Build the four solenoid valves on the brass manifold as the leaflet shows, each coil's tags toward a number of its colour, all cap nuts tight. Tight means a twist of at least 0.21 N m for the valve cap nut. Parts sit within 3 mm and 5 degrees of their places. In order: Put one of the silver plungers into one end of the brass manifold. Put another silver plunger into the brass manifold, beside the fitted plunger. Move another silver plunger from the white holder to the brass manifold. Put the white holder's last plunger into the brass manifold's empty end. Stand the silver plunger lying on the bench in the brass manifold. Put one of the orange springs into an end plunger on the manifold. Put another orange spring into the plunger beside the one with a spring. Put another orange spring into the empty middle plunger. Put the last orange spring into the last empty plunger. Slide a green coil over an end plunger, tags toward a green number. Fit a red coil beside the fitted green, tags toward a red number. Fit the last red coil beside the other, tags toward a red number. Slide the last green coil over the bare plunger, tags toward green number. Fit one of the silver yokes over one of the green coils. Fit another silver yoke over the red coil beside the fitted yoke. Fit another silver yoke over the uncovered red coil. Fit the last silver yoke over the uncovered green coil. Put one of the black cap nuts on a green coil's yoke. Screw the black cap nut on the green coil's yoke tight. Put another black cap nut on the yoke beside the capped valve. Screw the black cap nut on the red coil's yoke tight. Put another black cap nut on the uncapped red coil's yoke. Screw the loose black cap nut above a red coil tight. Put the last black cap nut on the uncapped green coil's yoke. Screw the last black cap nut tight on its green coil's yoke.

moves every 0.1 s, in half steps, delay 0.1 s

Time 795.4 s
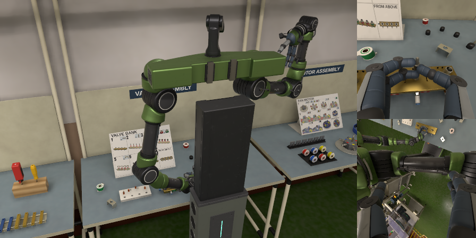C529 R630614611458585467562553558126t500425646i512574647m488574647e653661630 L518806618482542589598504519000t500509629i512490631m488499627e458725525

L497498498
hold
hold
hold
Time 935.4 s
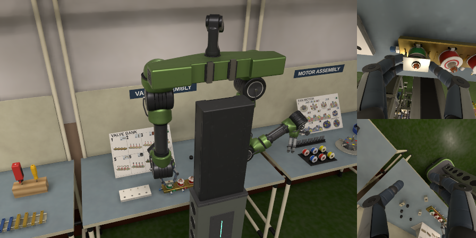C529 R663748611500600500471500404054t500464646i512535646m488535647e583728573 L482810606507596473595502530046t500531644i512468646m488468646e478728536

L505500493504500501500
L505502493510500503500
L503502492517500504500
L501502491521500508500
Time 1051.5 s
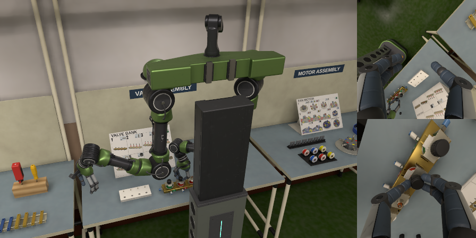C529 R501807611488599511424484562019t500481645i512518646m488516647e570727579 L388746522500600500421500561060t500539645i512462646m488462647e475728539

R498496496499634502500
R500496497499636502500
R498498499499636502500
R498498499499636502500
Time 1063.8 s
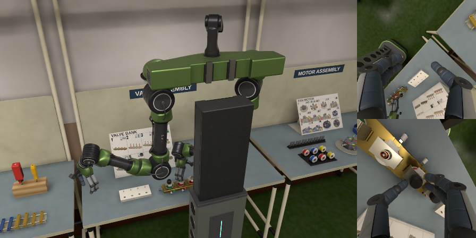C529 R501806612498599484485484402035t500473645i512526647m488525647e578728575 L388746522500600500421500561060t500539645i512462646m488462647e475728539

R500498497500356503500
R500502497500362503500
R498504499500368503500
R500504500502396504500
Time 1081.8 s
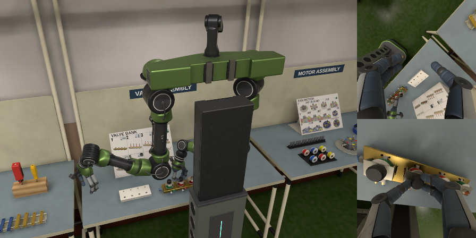C529 R500807611512599510576485564017t500482644i512517647m488517646e579728575 L388746522500600500421500561060t500539645i512462646m488462647e475728539

R503498502500546500500
R503498502500546500500
R503498502502546501500
R503498502502546501500
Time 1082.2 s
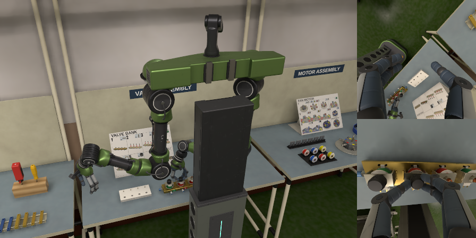C529 R500807611514599505591485538017t500482645i512517646m488517646e581728574 L388746522500600500421500561060t500539645i512462646m488462647e475728539

R504500501502536501500
R504500501501526498500
R504498501501520498500
R503500500500498500500
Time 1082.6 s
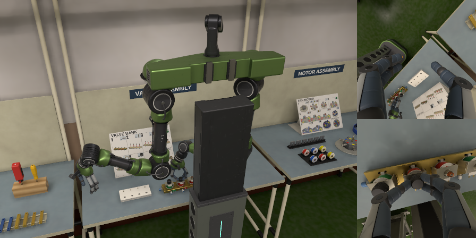C529 R500807611515599503596485522017t500482645i512516646m488517646e582728573 L388746522500600500421500561060t500539645i512462646m488462647e475728539

hold
hold
hold
hold
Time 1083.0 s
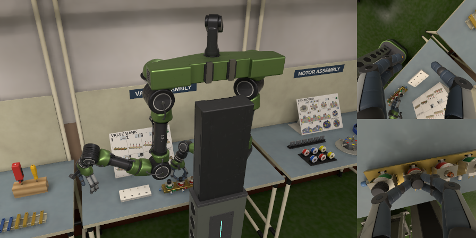C529 R500807611515599503596485524017t500482644i512517647m488517646e582728574 L388746522500600500421500561060t500539645i512462646m488462647e475728539

Rt500518493i500485494m500487495
Rt500506498i500495498m500495498
Rt500499500i500501500m500501500
Rt500498500i500502500m500502500
Rt500497500i500503500m500503500
Rt500497500i500504500m500504500
Rt500491500i500509500m500509500
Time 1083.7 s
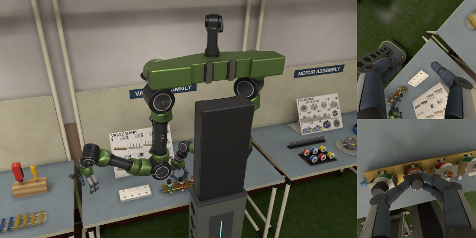C529 R500807611515599503596485524024t500478645i512520647m488520646e582728574 L388746522500600500421500561060t500539645i512462646m488462647e475728539

hold
Rt500495501
Rt500498501
R501498498
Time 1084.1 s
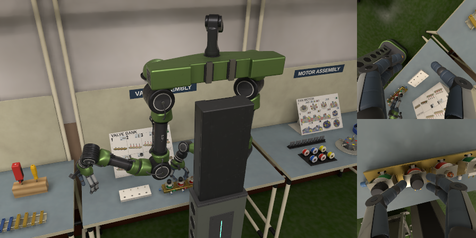C529 R500807611515599503596485524040t500471646i512528647m488528646e582728574 L388746522500600500421500561060t500539645i512462646m488462647e475728539

R501492498
R501484498
R503476500
R505472503
R521468522500504503500
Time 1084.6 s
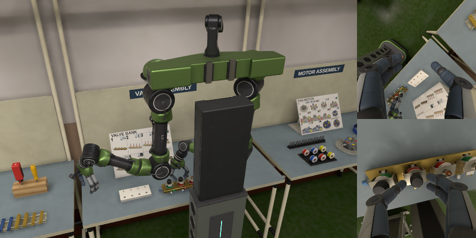C529 R500805611515599503596485524040t500471646i512528647m488528646e583728573 L388746522500600500421500561060t500539645i512462646m488462647e475728539

R538466547500508503500
R561472580499514504500
R578484605499518504500
R589494620499524504500
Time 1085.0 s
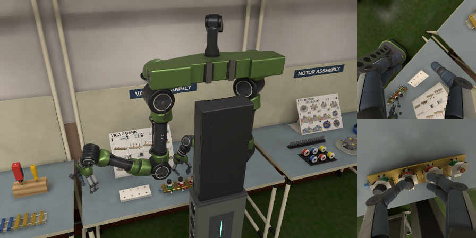C529 R505800619513599503597487520040t500471646i512528647m488528646e585728572 L388746522500600500421500561060t500539645i512462646m488462647e475728539

R591498627499526504500
R593500631501528506500
R595502632501528506500
R597502629501528506500
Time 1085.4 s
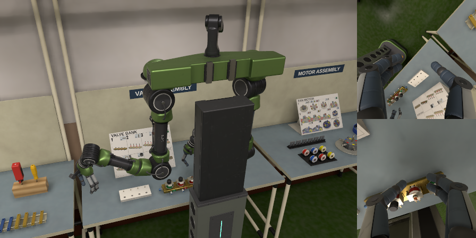C529 R523799643509600499600491503040t500471646i512528647m488528646e582728574 L388746522500600500421500561060t500539645i512462646m488462647e475728539

R597500626502530504500
R595498625504530505500
R593498625504530505500
R591500627504528505500
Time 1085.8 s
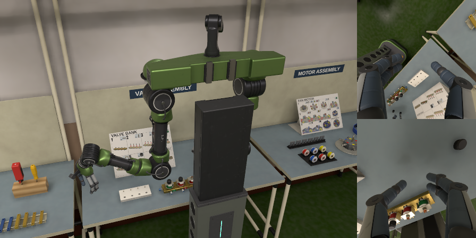C529 R537799663505600498599495487040t500471646i512528647m488528646e579728581 L388746522500600500421500561060t500539645i512462646m488462647e474728539

R590504628504526505500
R584526619502524504500
R576552601502522504500
R556570567503518502500
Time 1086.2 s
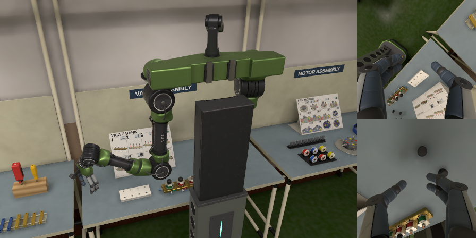C529 R554802688501600499595499469040t500471646i512528647m488528646e580724602 L388746522500600500421500561060t500539645i512462646m488462647e474728539

R533572536503512502500
R515552513
R506526502503504500500
hold
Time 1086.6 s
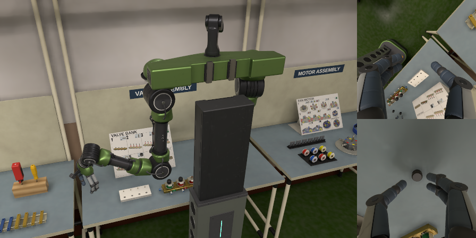C529 R560813695499600499593501463040t500471646i512528647m488528646e581721611 L388746522500600500421500561060t500539645i512462646m488462647e475728539

hold
hold
R500500500
hold
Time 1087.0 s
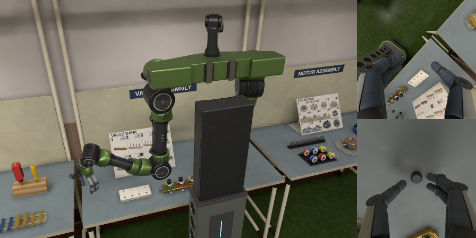C529 R560814695500600500592500462040t500471646i512528647m488528646e581721610 L388746522500600500421500561060t500539645i512462646m488462647e475728539

hold
R500512497
R498526496
R498530496
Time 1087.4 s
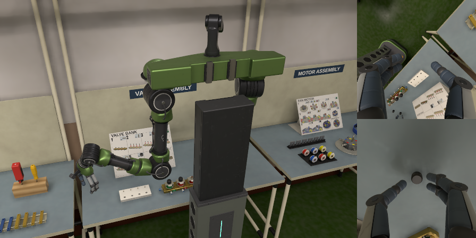C529 R560815695500600500592500462040t500471646i512528647m488528646e580721611 L388746522500600500421500561060t500539645i512462646m488462647e475728539

R500528497
R501520498
R501514498
hold
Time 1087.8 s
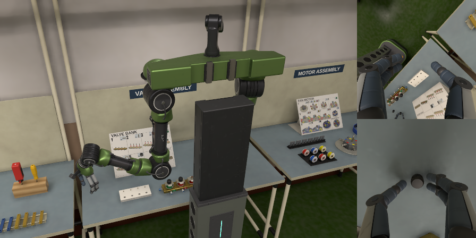C529 R560820695500600500592500462040t500471646i512528647m488528646e580719614 L388746522500600500421500561060t500539645i512462646m488462647e475728539

R501502498
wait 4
R500498500
R498498499
hold
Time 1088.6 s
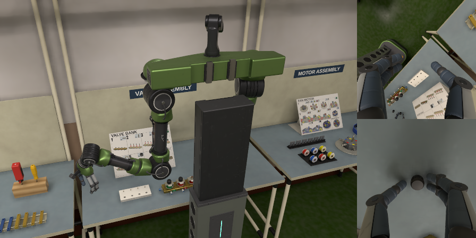C529 R560821695500600500592500462040t500471646i512528647m488528646e580718615 L388746522500600500421500561060t500539645i512462646m488462647e475728539

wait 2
Rt500505500i500495500m500497501
Rt500506500i500494500m500496501
Rt500506500
Rt500506500i500494500m500494500
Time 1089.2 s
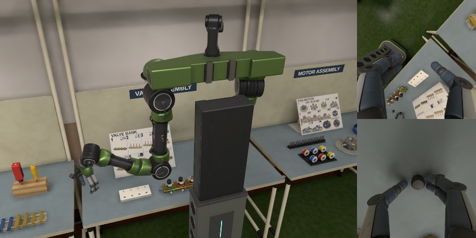C529 R560821695500600500592500462032t500475646i512524647m488526647e580718615 L388746522500600500421500561060t500539645i512462646m488462647e475728539

Rt500506500i500494500m500494500
Rt500506500i500494500m500494500
Rt500506500i500494500m500494500
Rt500500499i500499500m500494500
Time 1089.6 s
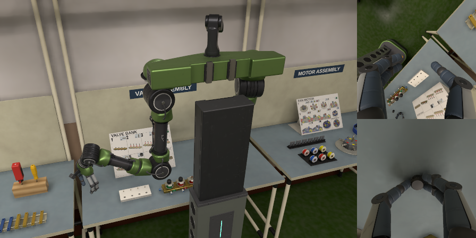C529 R560821695500600500592500462022t500480646i512520647m488520647e580718615 L388746522500600500421500561060t500539645i512462646m488462647e475728539

Rt500505498i500495498m500496498
Rt500514494i500489496m500491496
Rt500521491i500485494m500487494
Rt500517493i500487495m500489496
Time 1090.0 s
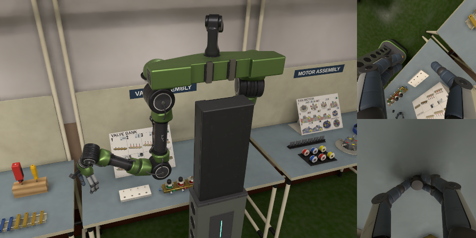C529 R560821695500600500592500462019t500481645i512518647m488518647e580718615 L388746522500600500421500561060t500539645i512462646m488462647e475728539

Rt500515494
hold
hold
R503490500
R501476498500496500500
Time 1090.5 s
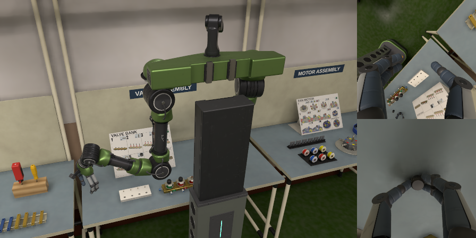C529 R560821695500600500592500462018t500483645i512518647m488518646e580719615 L388746522500600500421500561060t500539645i512462646m488462647e475728539

R499448494500486500500
R493424483503472500500
R479410453506456499500t500516494i500486495m500488496
R464410423508440499500t500518493i500484494m500487495
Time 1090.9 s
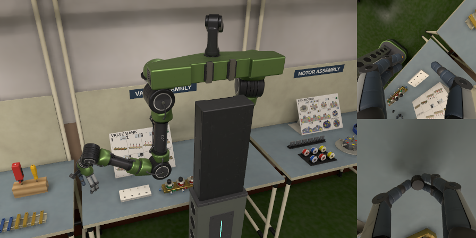C529 R559813694500600501595501469018t500483645i512518647m488518646e580721610 L388746522500600499421500561060t500539645i512462646m488462647e475728539

R454428399508430499500t500520492i500482493m500485494
R451450386510426500500t500520491m500484494
R449474382509424501500
R450490384508422503500
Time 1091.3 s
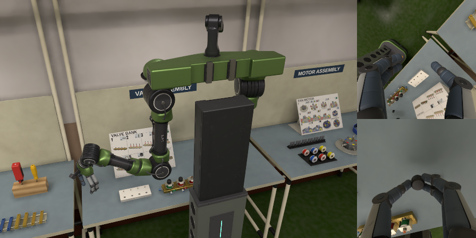C529 R552800679499600507600500508017t500483645i512518647m488517646e580726593 L388746522500600500421500561060t500539645i512462646m488462647e475728539

R451498386507422505500
R453502387508422506500
R453502387507422507500
R452502385507422507500
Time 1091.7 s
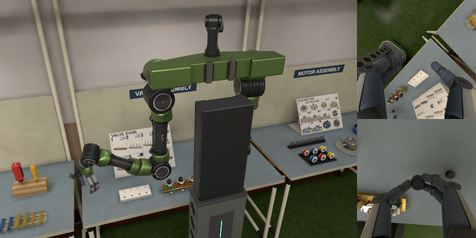C529 R543799659493599511585500552017t500483645i512518647m488517646e581728579 L388746522500600499421500561060t500539645i512462646m488462647e475728539

R450500381506422509500
R449500375503424510500
R447500374503428510500
R448500377501434508500
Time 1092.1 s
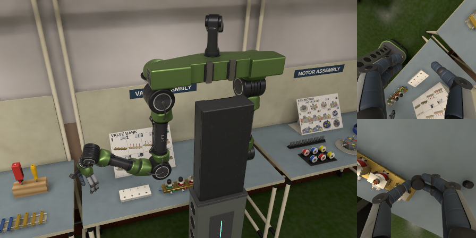C529 R532799636483598510547500588017t500483645i512518647m488517646e585728567 L388746522500600500421500561060t500539645i512462646m488462647e475728539

R455504394501446508500
R466508417500462507500
R479510450499478504500t500519492i500481492
R492508477
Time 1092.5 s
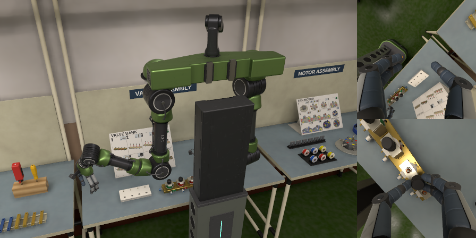C529 R524799618477597505518500598017t500483645i512518647m488517646e589727563 L388746522500600500421500561060t500539645i512462646m488462647e475728539

R497506493
hold
hold
hold
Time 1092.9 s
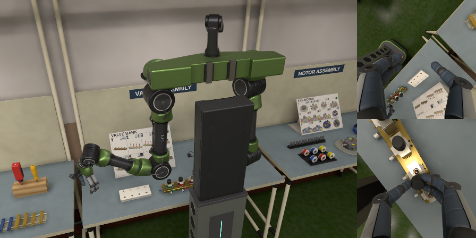C529 R524801616476597504515500599017t500483645i512518647m488517646e589727564 L388746522500600500421500561060t500539645i512462646m488462647e475728539

hold
R498502499
R496506499502500501500
R493508500
R493510500
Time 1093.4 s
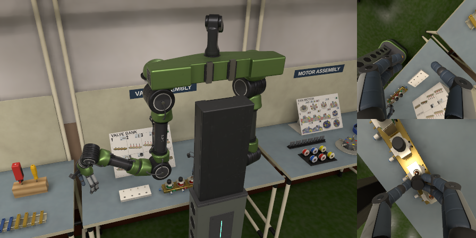C529 R523801616476597504515500599017t500483645i512518647m488517646e589727564 L388746522500600500421500561060t500539645i512462646m488462647e475728539

R493510500502502501500
R492510497503502502500
R492510497
R492510497
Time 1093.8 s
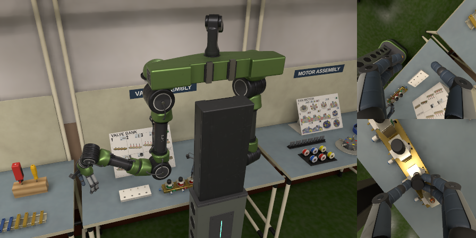C529 R521803616475597505516499599017t500483645i512518647m488517646e589728565 L388746522500600500421500561060t500539645i512462646m488462647e475728539

R496508499502500501500
R499508502
R502510504
R503510502
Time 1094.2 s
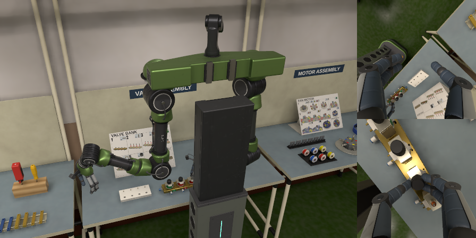C529 R520805616475597506516498599017t500483645i512518647m488517646e589728565 L388746522500600500421500561060t500539645i512462646m488462647e475728539

R502508501
R497504500
R494502501501500498500
R493502500
